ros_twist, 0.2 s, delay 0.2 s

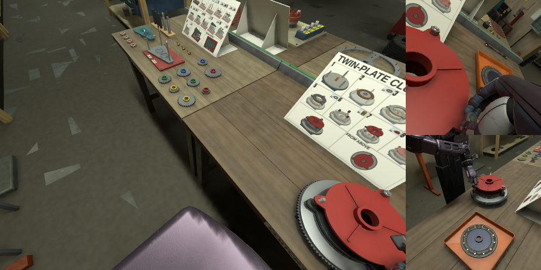R 398 -247 974, -1 1 -100, 87 -50 -1, 9, tips 14 29 104, 19 49 104, 6 52 104, -9 36 47, -18 35 43. Base. Head 50 55. Camera 97 52 1429, 37 44 -82, 77 -64 0

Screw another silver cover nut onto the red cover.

twist: {linear: {x: -0.001, y: -0.003, z: 0.000}, angular: {x: 0.00, y: 0.00, z: 0.00}}
gripper: {position: 0.000}
thumb: {thumb_x: 0.000, thumb_y: 0.000, thumb_z: 0.000}
index: {index_x: 0.000, index_y: 0.000, index_z: 0.000}
middle: {middle_x: 0.000, middle_y: 0.000, middle_z: 0.000}
ring: {ring_x: 0.000, ring_y: 0.000, ring_z: 0.000}
little: {little_x: 0.000, little_y: 0.000, little_z: 0.000}
cmd_vel: {linear: {x: 0.000, y: 0.000}, angular: {z: 0.00}}
head: {pan: 0.00, tilt: 0.00}
